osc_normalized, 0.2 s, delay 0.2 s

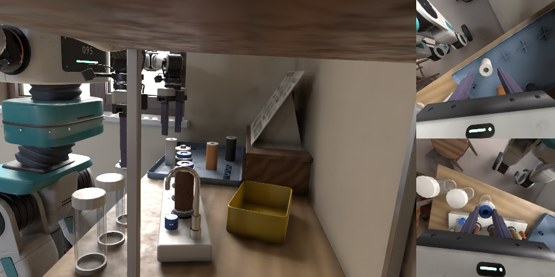R 361 -160 163, 0 0 -100, -34 94 0, 39. L 292 316 143, 0 -1 -100, 30 95 -1, 70. Base. Camera 707 -806 381, -23 95 -21, 97 24 5

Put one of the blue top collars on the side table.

[0.000, 0.000, 0.000, 0.000, 0.000, 0.000, 0.19, 0.000, 0.000, 0.000, 0.000, 0.000, 0.000, -0.09, 0.000, 0.000, 0.000]
